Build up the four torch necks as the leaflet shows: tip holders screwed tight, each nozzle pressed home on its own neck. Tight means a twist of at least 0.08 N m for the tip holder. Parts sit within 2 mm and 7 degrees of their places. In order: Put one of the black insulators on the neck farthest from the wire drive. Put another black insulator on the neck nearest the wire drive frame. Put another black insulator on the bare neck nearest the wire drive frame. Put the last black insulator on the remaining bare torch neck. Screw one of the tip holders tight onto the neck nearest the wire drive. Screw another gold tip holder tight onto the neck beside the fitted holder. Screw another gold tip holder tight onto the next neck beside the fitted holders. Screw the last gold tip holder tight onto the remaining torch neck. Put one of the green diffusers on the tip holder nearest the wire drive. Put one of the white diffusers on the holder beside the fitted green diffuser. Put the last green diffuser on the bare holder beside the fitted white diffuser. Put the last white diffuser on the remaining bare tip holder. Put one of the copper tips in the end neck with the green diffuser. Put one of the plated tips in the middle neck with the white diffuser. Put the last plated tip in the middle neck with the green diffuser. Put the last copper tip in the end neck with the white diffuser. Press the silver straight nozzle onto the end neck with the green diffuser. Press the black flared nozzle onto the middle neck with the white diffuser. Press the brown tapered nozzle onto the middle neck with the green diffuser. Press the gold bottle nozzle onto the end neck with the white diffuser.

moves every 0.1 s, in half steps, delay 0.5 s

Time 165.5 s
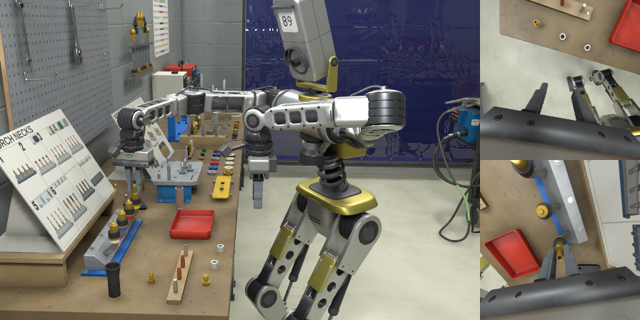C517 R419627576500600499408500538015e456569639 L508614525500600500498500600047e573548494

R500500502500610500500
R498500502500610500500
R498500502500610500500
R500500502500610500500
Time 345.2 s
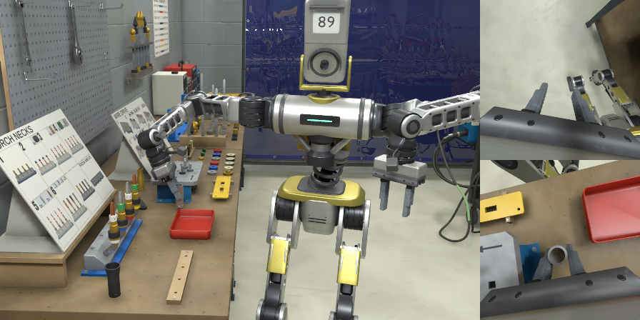C517 R448643615543590500500500400026e457578677 L591614513499600500428500569047e658548537

hold
hold
R498484498
R494466494500502500500
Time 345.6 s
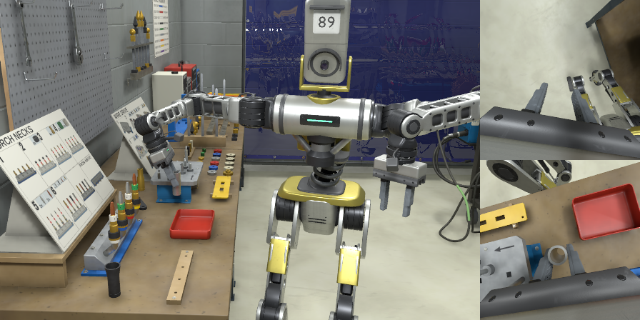C517 R446632612543590498496500400026e457578677 L591614513499600500428500569047e658548537

R481448477500508500500
R470438460500512498500
R460438443500512498500e455480455
R454442437500512500500
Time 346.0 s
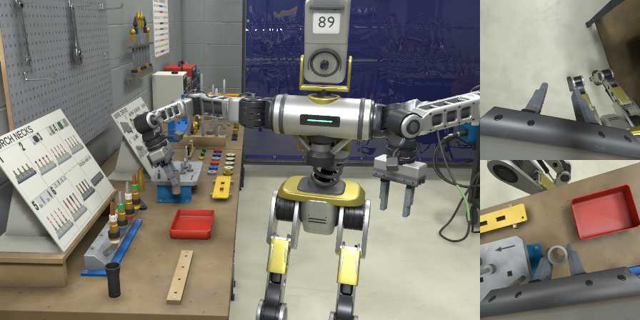C517 R446632612542591498495500400026e456578677 L591614513499600500428500569047e658548537

R452442433500514500500
R452442433500514500500
R452442433500514500500
R452444433500514502500
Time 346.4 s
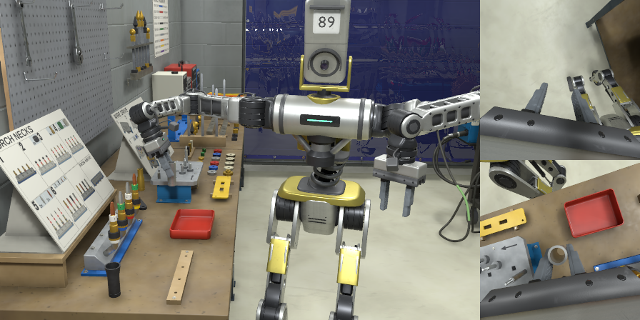C517 R441620606543590495489500401026e450575670 L591614513499600500428500569047e658548537

R454446435500514502500
R458452441500512500500
R469482458500510500500
R482512475500508502500
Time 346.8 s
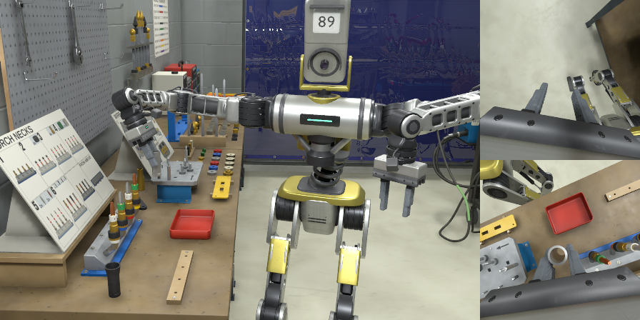C517 R431608591542590491479500402026e441573656 L591614513499600500428500569047e658548537

R493520490
R498512496
R500506500
hold
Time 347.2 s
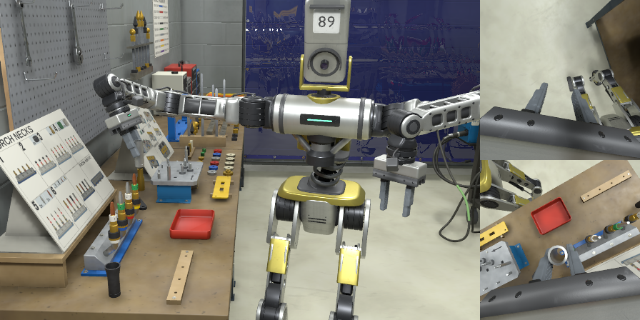C517 R422598579541590488471501404026e436573644 L591614513499600500428500569047e658548537

hold
hold
R500512500
R500524502
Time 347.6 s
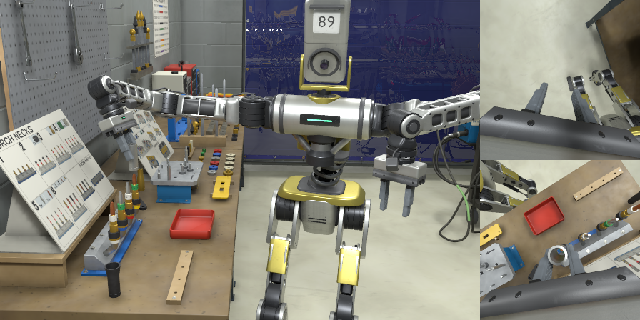C517 R420601576540591487468500405026e435573641 L591614513499600500428500569047e658548537

R500530502
R500528500498500500500
R500530498
R500528500
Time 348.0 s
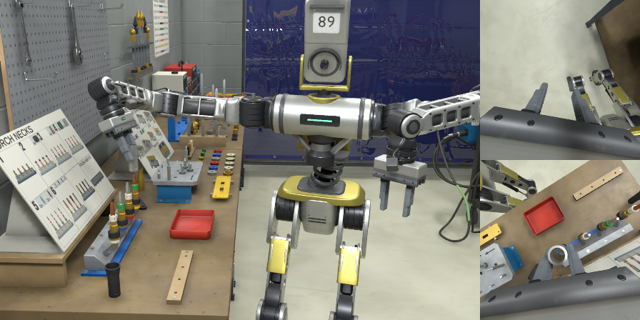C517 R420602576540591486468500405026e435573642 L591614513499600500428500569047e658548537

R500524500
R500518502
R500514502
R500510500
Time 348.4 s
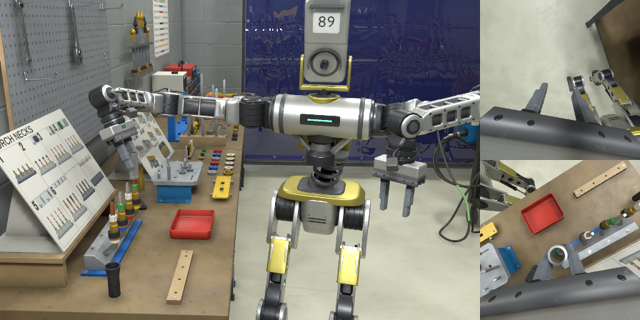C517 R420609576540590486468500405026e436573644 L591614513499600500428500569047e658548537

R502506500
hold
hold
hold
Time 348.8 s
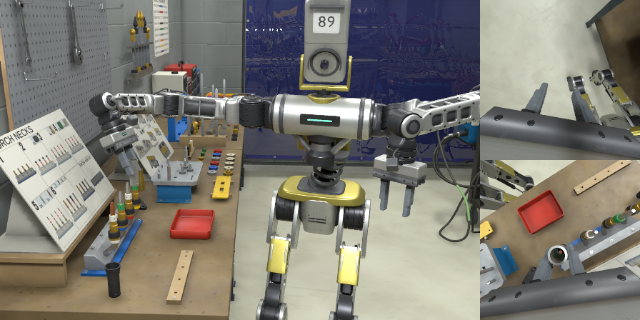C517 R420613576540590486468500405026e436573645 L591614513499600500428500569047e658548537

R500512500
R500526500
R500532500
R500530500
R502526500
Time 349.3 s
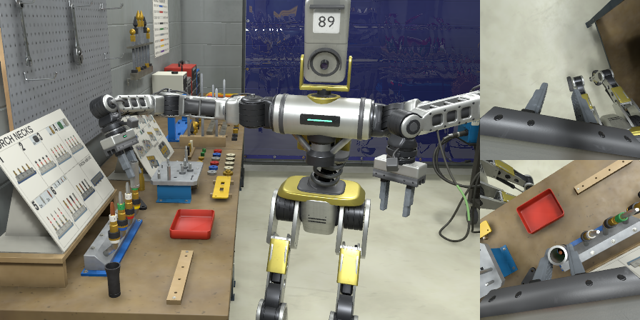C517 R420614576540590486468500405026e436573645 L591614513499600500428500569047e658548537

R502526500
R502522500
R502524500
R504520500
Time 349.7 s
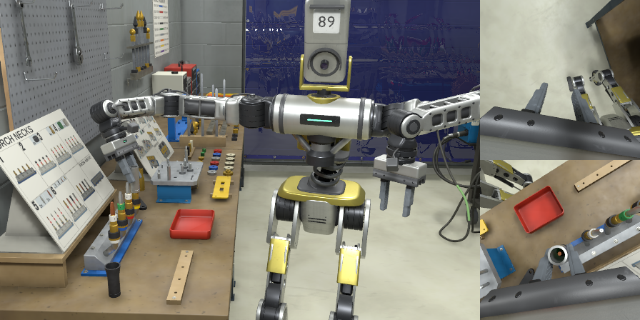C517 R420619576540590486468499405026e436573645 L591614513499600500428500569047e658548537

hold
hold
R502512500
R500506500
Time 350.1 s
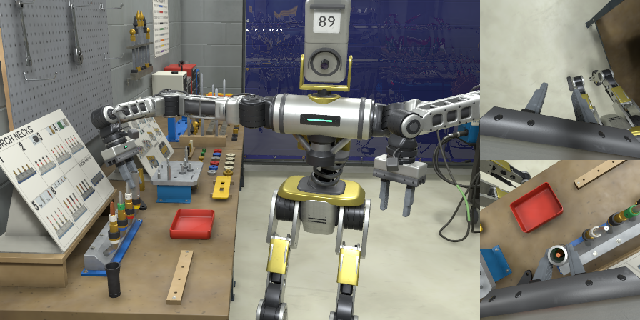C517 R420623576540591485467499405026e436573645 L591614513499600500428500569047e658548537

R500502500
R500498500
hold
hold
hold
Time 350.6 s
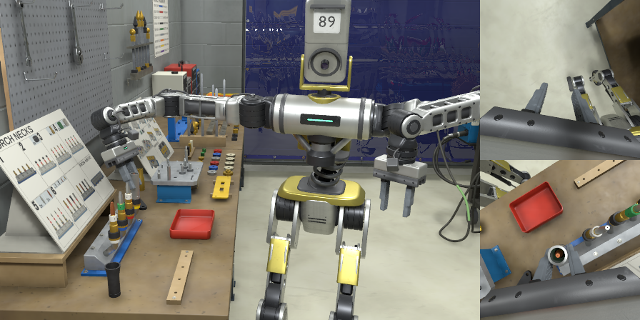C517 R420623576540590485467499405026e436573645 L591614513499600500428500569047e658548537

R500498502500500500519
hold
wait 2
R500490500
R498468500
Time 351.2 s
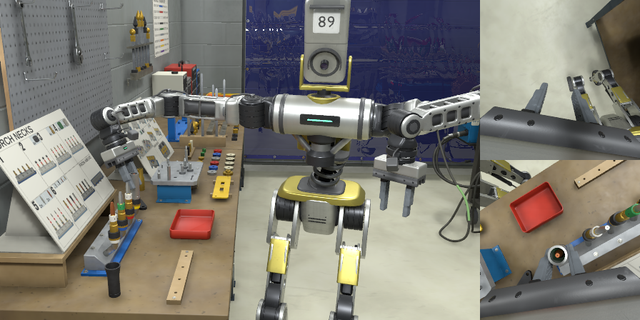C517 R420623576540590486468500405038e436573645 L591614513499600500428500569047e658548537

R498444498500504500500
R500426496500512498500
R505422482500522498509
R512432463498532496500
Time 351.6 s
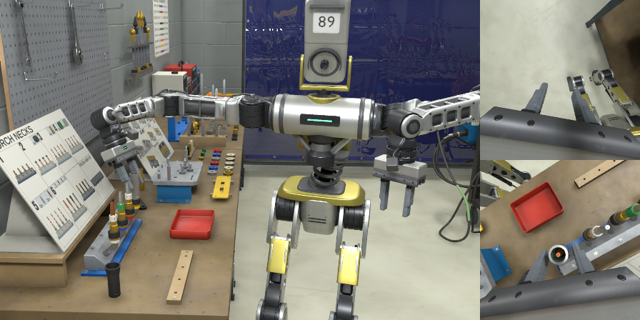C517 R420622576540590486468500405045e436573645 L591614513499600500428500569047e658548537

R518452443498538496500
R521478429498538496500
R523500419498538498500
R525512415496538498500
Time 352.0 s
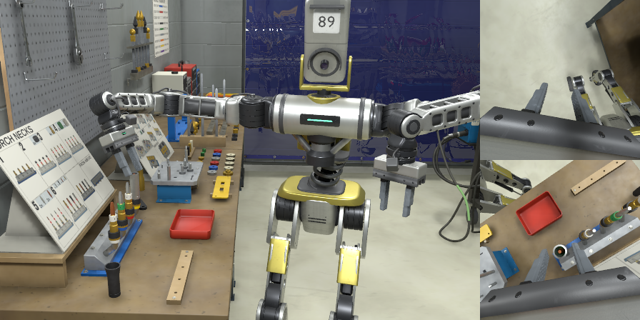C517 R420608575539590482459500409045e436572644 L591614513499600500428500569047e658548537

R525514417496540498500
R523514419496540496500
R523514419496538498500
R523514419496538498500
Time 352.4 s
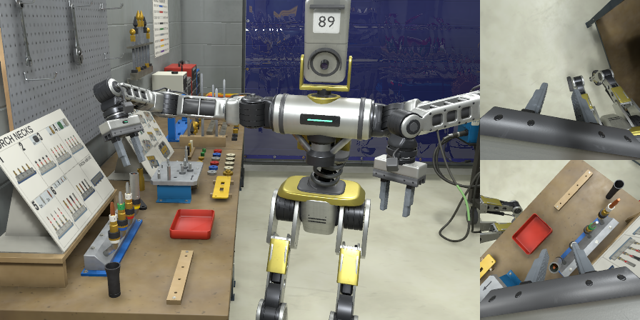C517 R425602560535589471436500423054e435573639 L591614513499600500428500569047e658548537

R521516421496540498500
R519518421496540498500e497498458 Le500502500
R515518419496538500500
R509518418494538500500
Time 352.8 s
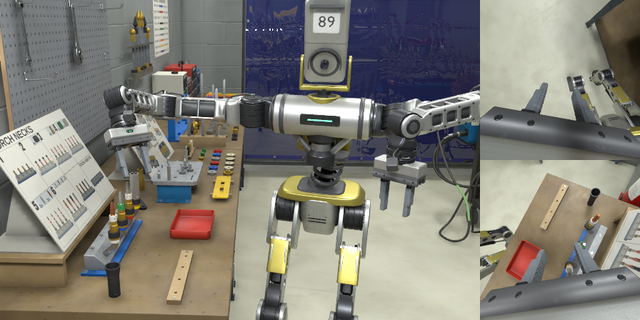C517 R430605543527588460417500445054e433574633 L591614513499600500428500569047e658548537

R503526420496540500500
R497530422496540500500
R491530421496538500500
R483534425496540500500
